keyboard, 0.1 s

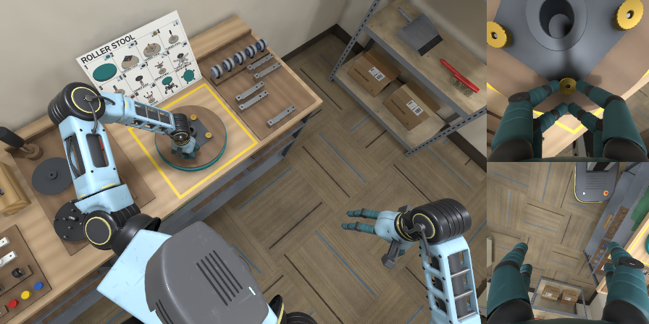R 385 673 72, 0 100 0, -86 0 51, 112, tips 19 -66 131, 19 66 131, -19 66 131, -19 -66 131. L -139 1014 414, 0 100 0, 97 0 -23, 20, tips 19 18 131, 19 -18 131, -19 -6 127, -19 7 127. Base. Camera 1861, 8 93 35, 100 -9 0

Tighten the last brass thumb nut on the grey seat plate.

L> a3 w2 e12 x14
